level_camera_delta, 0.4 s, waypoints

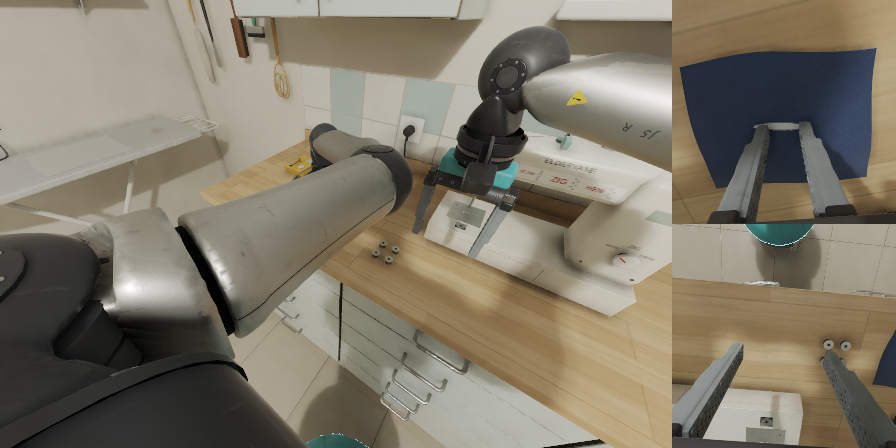R 178 270 265, 0 100 0, -81 0 58, 80. L -24 434 505, 0 100 0, -73 0 68, 29. Camera 1308, 0 67 74, 100 0 0

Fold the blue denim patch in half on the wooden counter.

R500500501 L499504500500500500485
